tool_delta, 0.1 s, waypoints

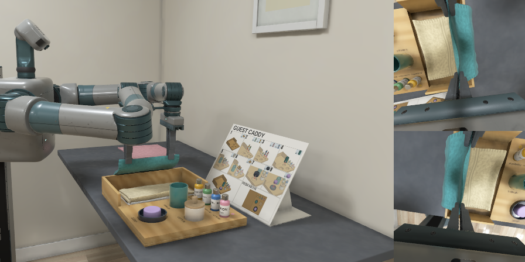R -250 379 1400, -2 100 3, 47 4 -88, 4. L -95 379 1481, -2 100 4, -47 -4 88, 4. Base. Camera 1324, 1 18 98, 100 -3 0

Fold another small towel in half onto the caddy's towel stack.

R494533516496501501496 L501475517504499500496 B500499500
